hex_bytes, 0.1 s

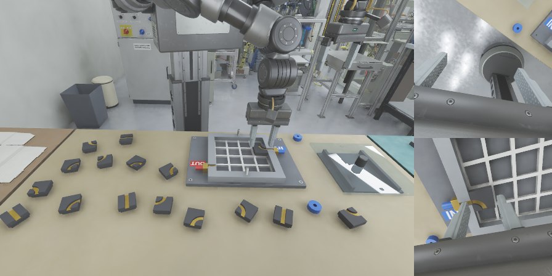R 173 357 494, 0 100 0, -100 0 1, 45. L 418 174 675, 0 100 0, -94 0 -33, 110. Base. Camera 1265, 1 57 82, 100 -2 0

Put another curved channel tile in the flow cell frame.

81389878A8018027C98DD800800800800800800000800800800
